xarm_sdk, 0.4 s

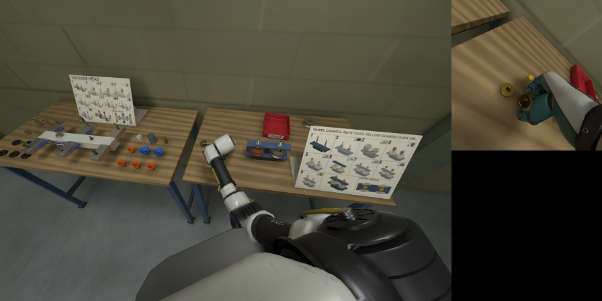R 566 -228 15, 0 0 -100, 88 -47 0, 29, tips 16 16 124, 15 78 126, 6 43 74, -10 40 66, -21 39 60. Base. Head -22 50. Camera 64 -32 692, 59 -24 -77, -37 -93 0
arm.set_servo_cartesian([566.3, -228.4, 15.5, -179.8, 0.1, 61.7])
arm.set_gripper_position(259)
arm.move_thumb(15.5, 16.3, 124.3)
arm.move_index(15.1, 77.8, 125.8)
arm.move_middle(5.9, 43.2, 74.4)
arm.move_ring(-10.0, 40.5, 65.6)
arm.move_little(-21.5, 38.9, 59.5)
base.move(0.0, 0.0, 0.0)
head.move(-22.0, 50.0)

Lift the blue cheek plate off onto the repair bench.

arm.set_servo_cartesian([565.1, -229.3, 41.3, -179.9, 0.2, 61.7])
arm.set_gripper_position(481)
arm.move_thumb(15.5, -0.8, 124.3)
arm.move_index(15.1, 93.8, 124.8)
arm.move_middle(5.9, 43.3, 74.5)
arm.move_ring(-10.0, 40.4, 65.7)
arm.move_little(-21.3, 39.0, 59.6)
base.move(0.1, -0.2, 0.0)
